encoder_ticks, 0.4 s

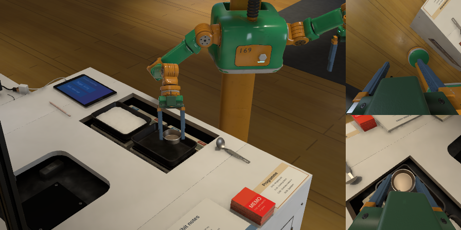R joints -5 50 19 124 49 -80 15, 407 -319 58, 65 1 -76, 0 -100 0, 62. L joints 142 45 -112 74 -59 115 -151, 346 252 278, 0 0 -100, 0 -100 0, 80. Torso joints 643. Camera 1636 -382 953, -83 4 -55, 5 100 0
1986,2622,2259,3454,2604,1141,2219,62,3667,2560,771,2893,1375,3361,331,80,643

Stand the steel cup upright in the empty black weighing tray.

1812,2562,2428,3474,2644,1180,2112,58,3667,2559,771,2894,1374,3360,331,80,643
